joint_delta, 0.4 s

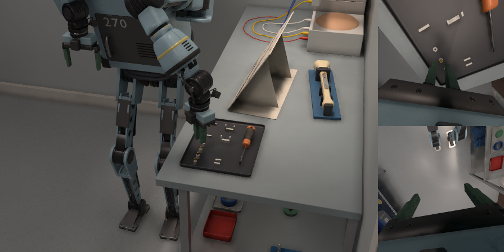R joints 168 -1 -147 139 -39 22 -113, 278 -111 203, 0 0 -100, 0 100 0, 110. L joints 126 -16 141 106 78 42 66, 424 376 63, -1 1 -100, 63 78 0, 20. Torso joints 483. Base. Camera 1792 782 1060, -79 -26 -55, -29 96 -2

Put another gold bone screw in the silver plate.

L470512511483525481485500 B500500500
